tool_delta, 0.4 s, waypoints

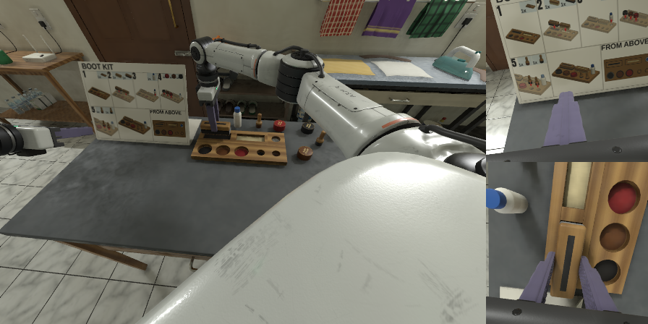R -114 399 554, 0 100 0, -10 0 -100, 39. L -499 323 415, 8 54 84, 100 0 -9, 0. Base. Head -40 49. Camera 1276, 0 75 66, 100 0 0

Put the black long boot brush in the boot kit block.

R500500507500500500461 L500500500 B500500500 E500500
